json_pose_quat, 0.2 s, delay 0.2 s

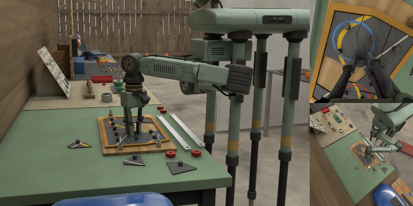R 517 187 35, 0 0 -100, 91 41 0, 26. Base. Camera 691 1445 428, -19 -96 -22, -98 20 0
{"arm": {"position": [0.517, 0.187, 0.035], "rotation": [0.000, -0.542, -0.840, -0.001], "gripper": 0.026}, "base": [0.000, 0.000, 0.000]}

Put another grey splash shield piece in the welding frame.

{"arm": {"position": [0.520, 0.187, 0.054]}}
